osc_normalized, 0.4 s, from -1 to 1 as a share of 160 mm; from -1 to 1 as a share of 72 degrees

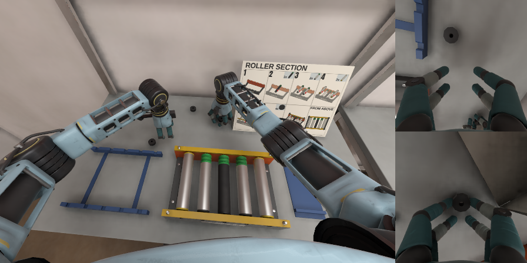R 601 -167 19, 0 0 -100, -72 -70 0, 25, tips 19 -20 131, 19 21 131, -19 15 130, -19 -15 130. L 532 74 73, 11 -3 -99, 99 0 11, 42, tips 18 29 131, 19 -29 131, -19 -30 131, -19 29 131. Base. Camera 127 -9 613, 58 -6 -81, -11 -99 0

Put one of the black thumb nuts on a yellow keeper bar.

[0.001, 0.002, -0.003, 0.000, 0.000, 0.000, 0.83, 0.000, 0.037, -0.011, 0.000, -0.041, -0.009, 0.000, -0.036, -0.013, 0.000, 0.033, -0.013, 0.002, 0.198, 0.028, -0.121, -0.092, 0.390, 0.24, 0.000, 0.000, 0.000, 0.000, 0.000, 0.000, 0.000, 0.000, 0.000, 0.000, 0.000, 0.000, 0.000, 0.000, 0.000]
